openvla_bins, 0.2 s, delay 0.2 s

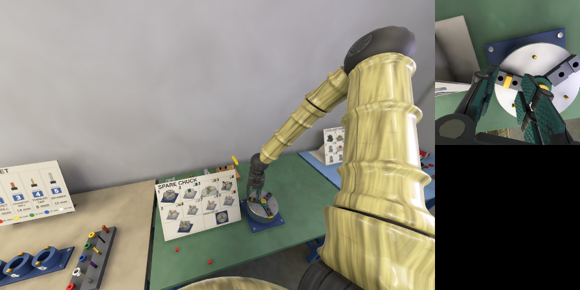R 198 272 816, 0 83 56, 97 13 -19, 36. Base. Camera 833, 0 -82 -57

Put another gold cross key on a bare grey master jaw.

124 96 157 129 96 106 83 128 128 128
